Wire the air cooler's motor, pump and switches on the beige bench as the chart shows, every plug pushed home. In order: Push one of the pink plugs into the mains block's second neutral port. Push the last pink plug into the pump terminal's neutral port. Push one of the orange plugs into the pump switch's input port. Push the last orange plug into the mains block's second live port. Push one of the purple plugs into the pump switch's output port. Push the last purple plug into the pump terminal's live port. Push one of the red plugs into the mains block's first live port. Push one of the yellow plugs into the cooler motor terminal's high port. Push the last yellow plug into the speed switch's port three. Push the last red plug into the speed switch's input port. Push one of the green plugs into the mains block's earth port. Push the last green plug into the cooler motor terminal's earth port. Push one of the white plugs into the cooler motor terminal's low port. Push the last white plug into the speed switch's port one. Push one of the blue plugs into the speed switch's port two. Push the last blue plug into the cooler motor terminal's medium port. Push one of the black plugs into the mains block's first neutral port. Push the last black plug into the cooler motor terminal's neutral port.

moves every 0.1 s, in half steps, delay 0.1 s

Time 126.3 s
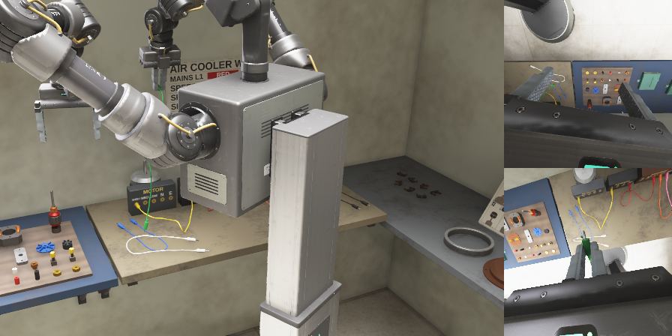C524 R434620661489597521590500544011e497538672 L398624559500600500403500478110e396548496

hold
hold
hold
hold
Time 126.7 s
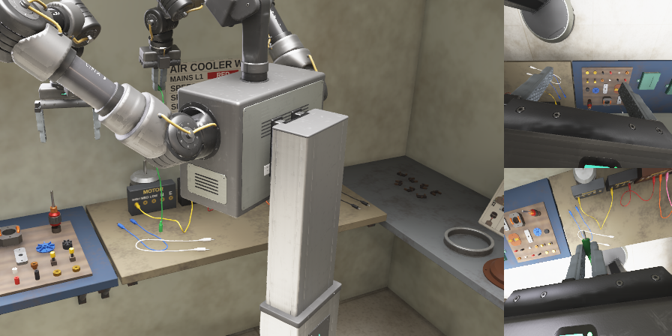C524 R434621661489597521590500544011e497538672 L398624559500600500403500478110e396548496

hold
hold
hold
hold
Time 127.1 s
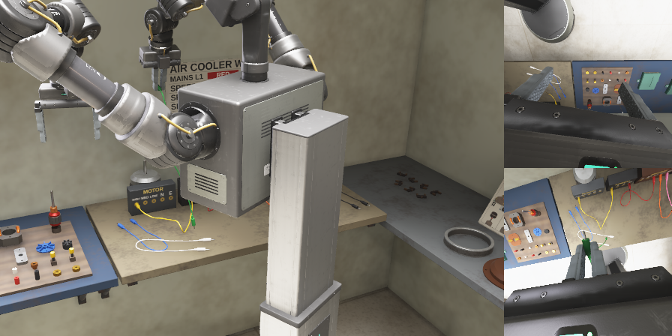C524 R434620661489597521590500544011e497538672 L398624559500600500402500478110e396548496

hold
hold
hold
hold
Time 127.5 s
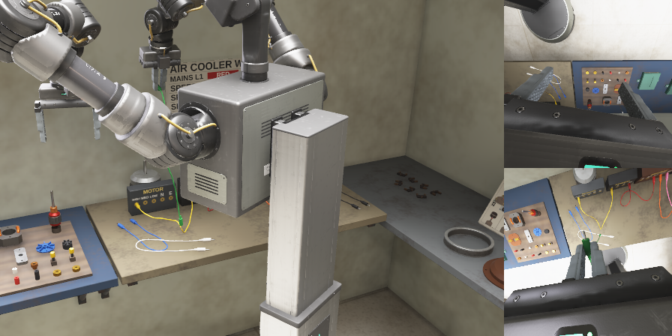C524 R434620661489597521590500544011e497538672 L398624559500600500403500478110e396548496

hold
hold
hold
hold
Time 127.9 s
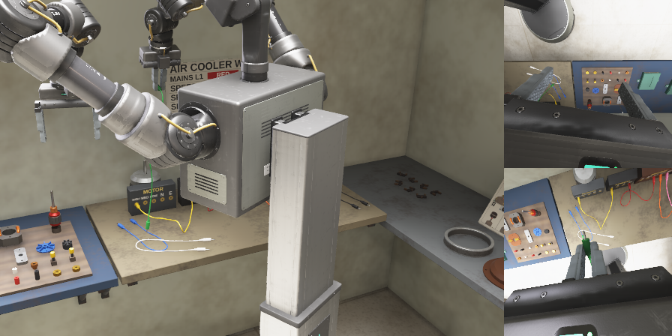C524 R434620661489597521590500544011e497538672 L398624559500600500403500478110e396548496

hold
hold
hold
hold
